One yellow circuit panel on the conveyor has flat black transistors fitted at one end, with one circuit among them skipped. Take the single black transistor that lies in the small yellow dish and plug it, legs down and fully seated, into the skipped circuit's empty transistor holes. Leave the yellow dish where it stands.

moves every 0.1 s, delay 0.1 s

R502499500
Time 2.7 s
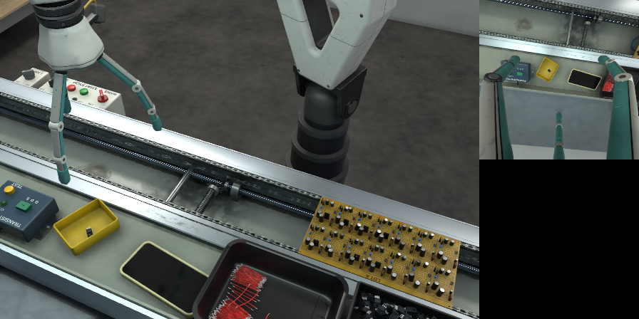C545 R443624389500600500570500428175t500404700i583548700m417548700e413589463

R502496500
R502491500e501493503
R502483501e503484505
R502475501499500501500e505475507
R502469501e506469507
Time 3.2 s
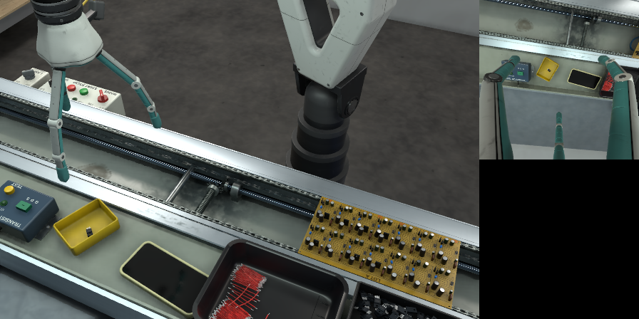C545 R443622389500600500570500428175t500404700i583548700m417548700e414587463

R502465500e506465505
R502467500e506467504
R502469500e505469504
R501473500e505473504
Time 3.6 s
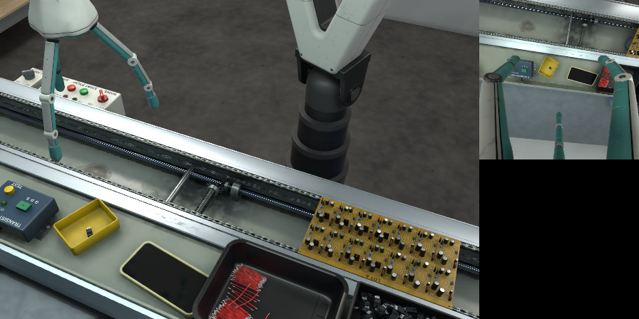C545 R444611389500600499570500428175t500404700i583548700m417548700e416576465

R501474500e505472504
R501472499e505470504
R502470499500500500500e504469504
R502472500e504471504
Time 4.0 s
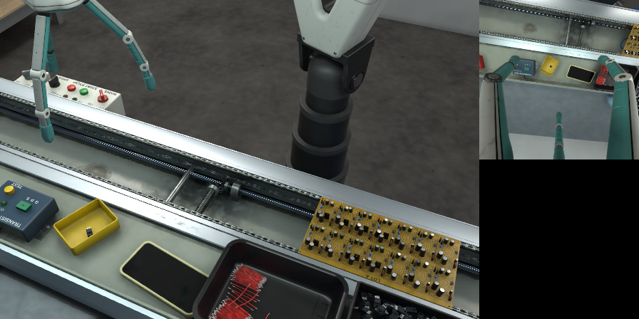C545 R443603389500600499570500428175t500404700i583548700m417548700e417566466

R501473500e503472504
R501473500e503473504
R501473500e503472503
R502472500e502472504
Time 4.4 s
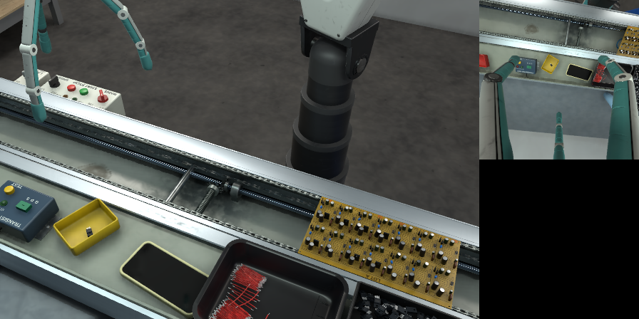C545 R443593389500600499570500428175t500404700i583548700m417548700e419556466

R501474499e502472503
R501479500e501475504
R501487500501500500500e501483503
Re500492503
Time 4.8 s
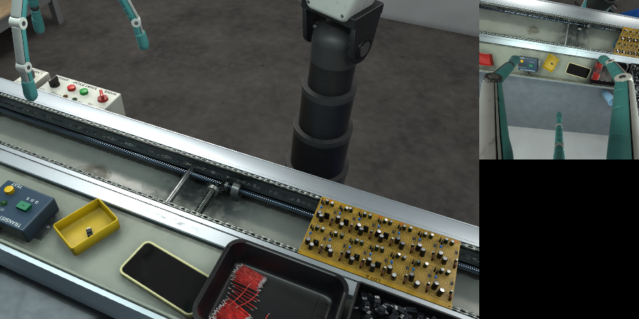C545 R443585389500600499570500428175t500404700i583548700m417548700e420547467

hold
hold
hold
hold
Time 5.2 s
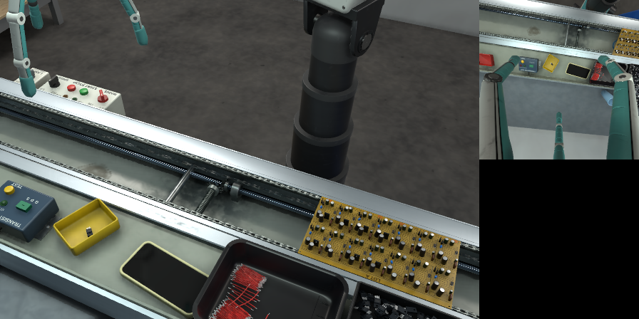C545 R443584389500600500570500428175t500404700i583548700m417548700e420545467

hold
R500511499500502500500t500503500i498499500m502499500e498497507
R497527499500504500500t500508500i493496500m507496500e496495514
R493548499500506500500t500512500i490494500m510494500e494494522
R489562499499508500500t500511500i490495500m510495500e495503520
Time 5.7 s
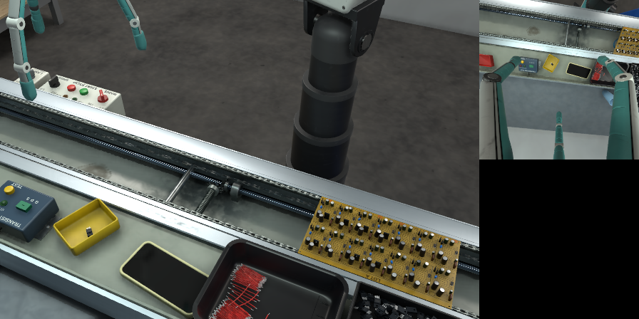C545 R443587388500600500568500427172t500408700i580546700m420546700e419544469

R486570499499510500500t500511500i491495500m509495500e496516517
R485574499499510500500t500511500i491495500m510495500
R485575499500510500500t500511500i491494500m509494500
R486575499500510500500t500511500i491494500m509494500
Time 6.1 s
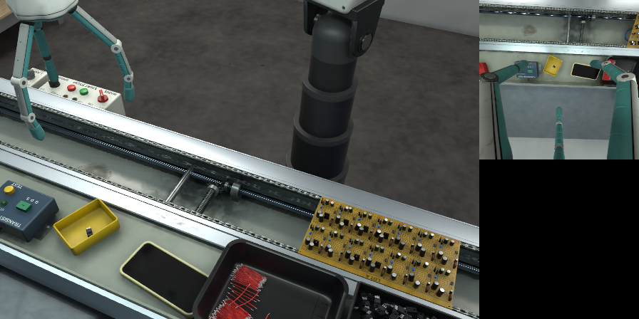C545 R438609388500600500561500420141t500424700i567539700m433539700e418547474

R487575499500510500500t500511500i490494500m509494500e503540507
R488575500499511500500t500511500i490495500m510495500
R490576500499512500500t500511500i490495500m510495500
R492575500499512501500t500511500i490494500m510495500
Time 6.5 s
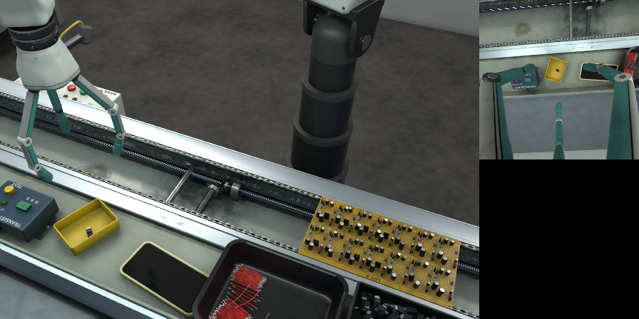C545 R433635388501600500551500414112t500439700i554531700m445531700e419559475

R496571500499510501500t500511500i490494500m510494500
R498564499499507501500t500512500i490494500m510494500
R500551500t500512500i490494500m510494500
R501538500t500512500i490494500m510494500
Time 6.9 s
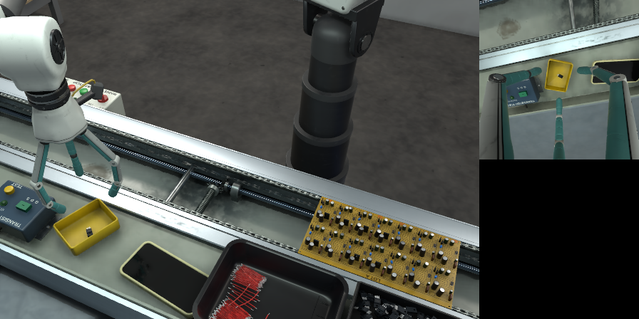C545 R431659387500600500540500408083t500453700i542524700m458524700e422571475

R501521500t500512500i489494500m510494500
R502509500t500513500i489494500m511494500
Rt500513500i489494500m511494500
Rt500506500i490494500m510494500
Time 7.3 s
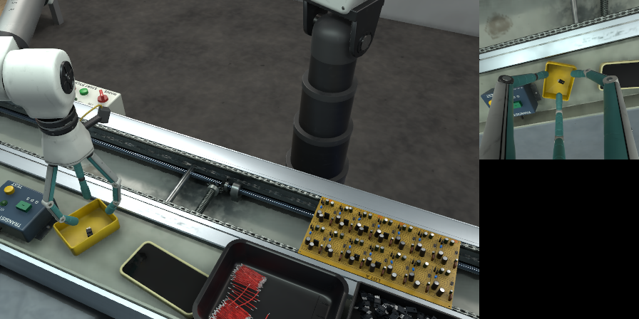C545 R431669387500600500539500408052t500470700i528517700m471517700e423575474

R501499500t500504500i495497500m505497500
Rt500504499i497498499m503498499
Rt500502500i499499500m502499500
Rm501499500
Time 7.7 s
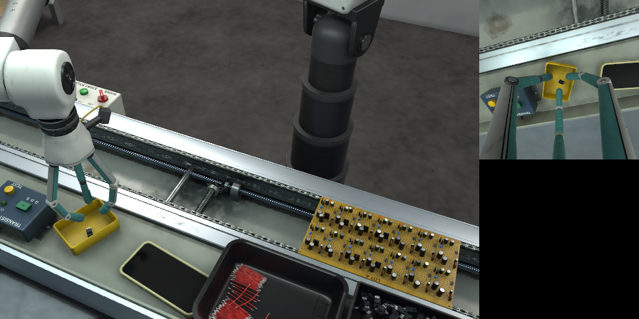C545 R431669387500600499539499408032t500479700i519511700m480512700e423575474

R502498500
R502497500
hold
hold
hold
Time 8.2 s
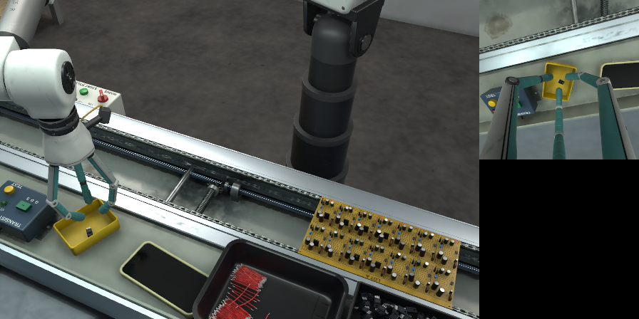C545 R431669387500600499539499408030t500479700i519511700m481511700e423575474

Rt500504500i497498500m503499500
R501501499t500506500i495497500m505497500
R500503499t500506500i495497500
R500506498i496498500m504497500
R499506498t500508498i491495497m509495497
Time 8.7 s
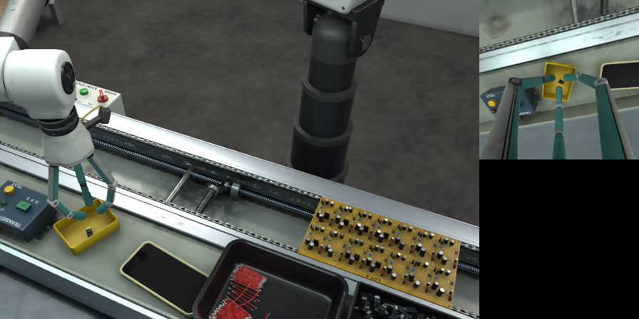C545 R431669387500600499539499408020t500485700i514508700m485508700e423576474

R499506498501501500500t500501500i499500500m502499500
R499505498i501501500
R499505498
R499506498
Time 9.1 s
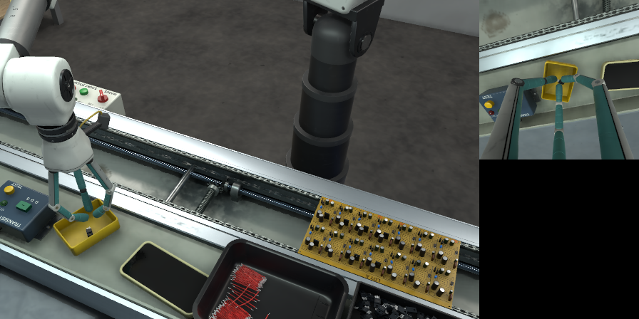C545 R430672387500600500539500408012t500488699i511506699m489506699e424577473

R499506498t500499500
R499506498
R499506498
R499506498
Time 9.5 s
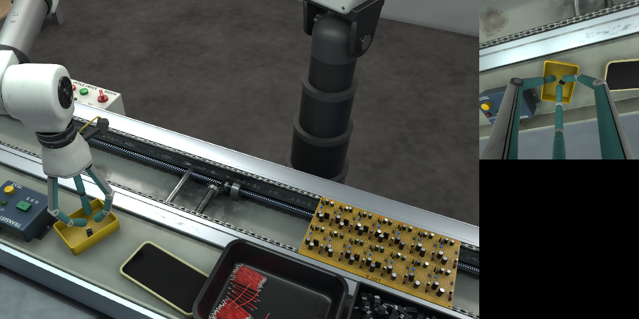C545 R429674386500600500538500408015t500486700i512507699m489506699e425578472

R499506498
R499505498
R499505498
R500504498
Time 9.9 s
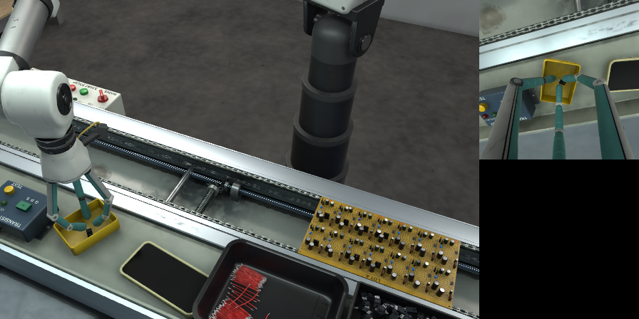C545 R428676385500600500538500408015t500486700i512507699m489506699e425579471

R500503498
R500502498
R500502499
R500502499
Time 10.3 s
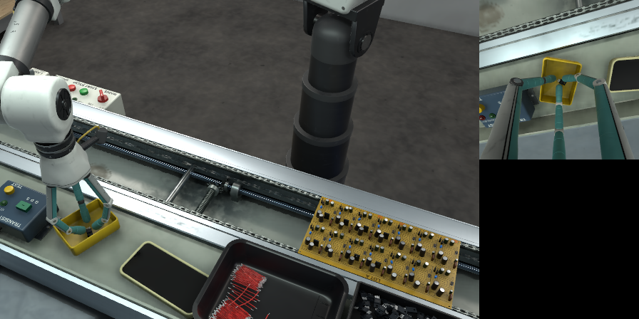C545 R428678385500600500538500408015t500486700i512507699m489506699e426580470

R501502499
R501502498
R501502498
R501499500
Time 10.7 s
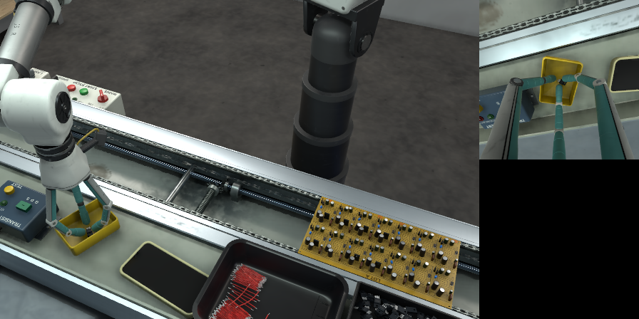C545 R428679384500600500538500408015t500486700i512507699m489506699e426580469

Rm499501500
hold
hold
hold
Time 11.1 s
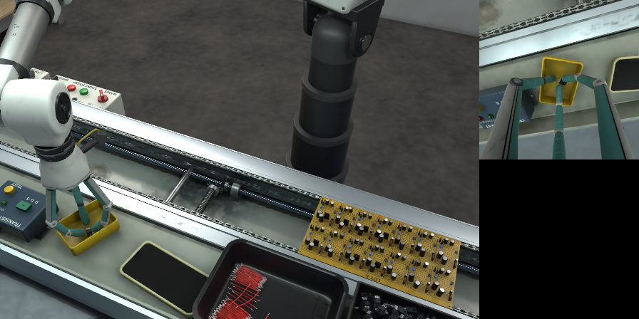C545 R428679384500600500538500408015t500486699i512507699m488507699e426580469

hold
Rt500501500
Rt500505500i496498500m504498500
hold
Rt500505500i496498500m504498500
Rt500505500i501500500m499500500
Rt500505500m499500500
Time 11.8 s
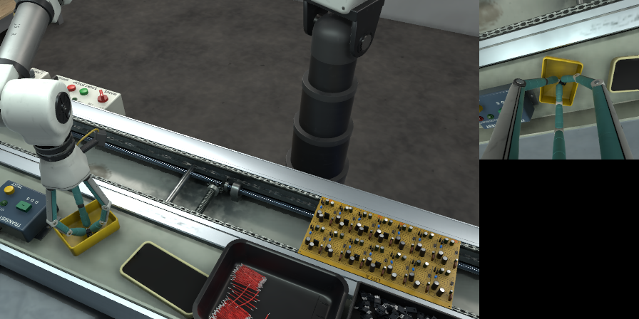C545 R428679384500600500538500408008t500492699i510506700m490506700e426580469

Rt500501499i498499499m502499499
R502498500t500503498i492496498m507496498
hold
R502496500
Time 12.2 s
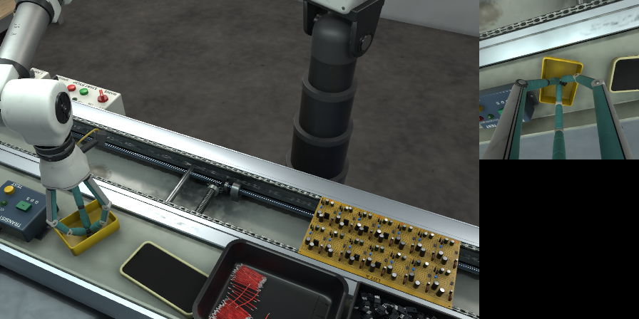C545 R428679384500600500538500408004t500496698i509505699m491505699e426580469

R501496500i495498498
R501495500m505498498
R501495500i495498498
R501499500t500498501i501501500m500501500
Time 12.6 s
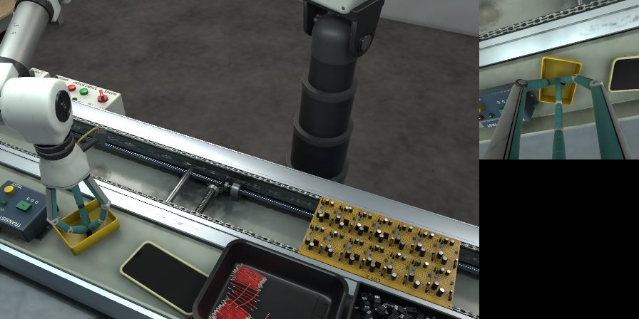C545 R428678384500600500538500408001t500496698i507503699m492503699e426580470

Rt500501500i495498499m505498499
Rt500502499i494498498m505498498
R502500500t500503499i494497498
hold
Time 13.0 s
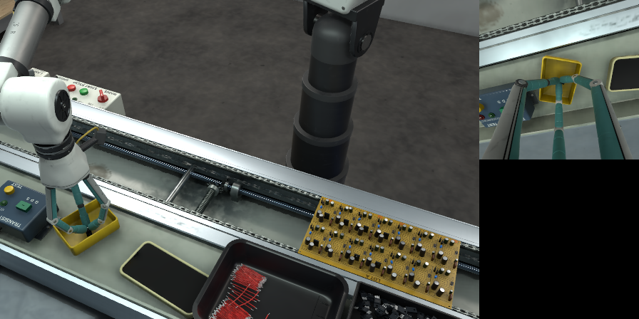C545 R428678384500600500538500408000t500496699i507503699m494503699e426580470

Rm504498498
Rt500502499i496498498m504498499
Rt500498500i500500499m501500500
Rt500493501i504502501m496503501
Rt500491501i506504501m494504501
Rt500493501m493504502
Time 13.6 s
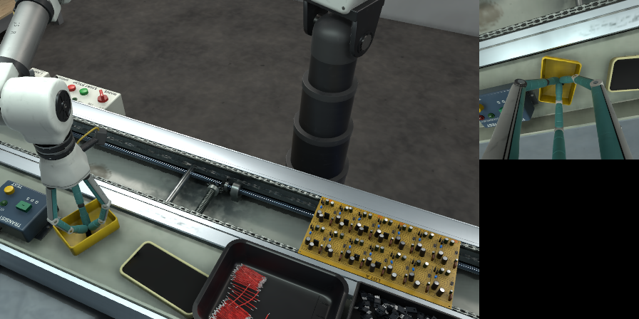C545 R428678384500600500538500408002t500493699i507504698m494503698e426580470

Rm493504502
Rm494503502
Rm495503502
Rm495503502
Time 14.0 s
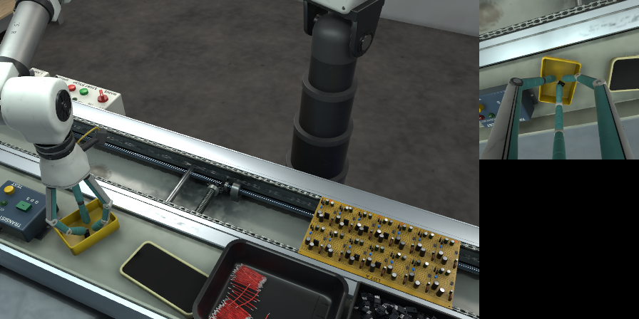C545 R428678384500600500538500408015t500486700i512507699m489507699e426580470

hold
hold
hold
R499500499
R498500499
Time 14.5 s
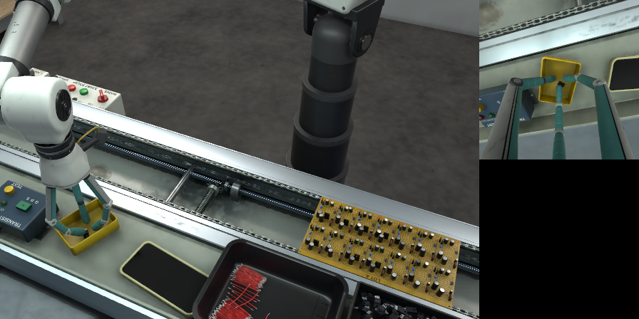C545 R428678384500600500538500408016t500486700i512507699m487507699e426580470

R497501498
R498502498
R499502498m502499500
R500501499m503498499
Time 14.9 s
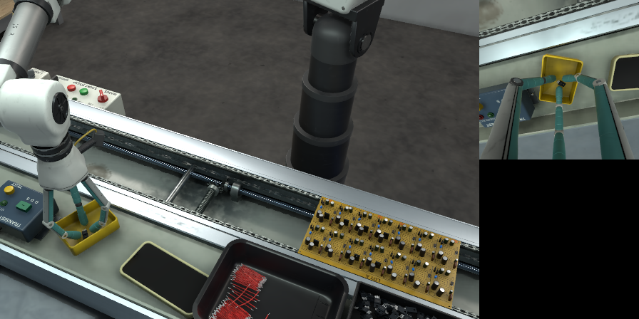C545 R427679384500600500538500408018t500486700i512507699m484509701e426580469

Rm503498499
Rm503498499
hold
hold
Rt500505500i496497500m504498500
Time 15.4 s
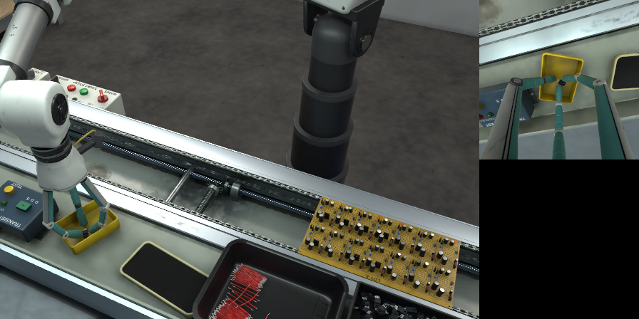C545 R427679383500600500538500408015t500486700i512507699m488507699e427580469

hold
Rt500505500m504498500
Rt500505500i501500500m500501500
Rt500505500m500501500
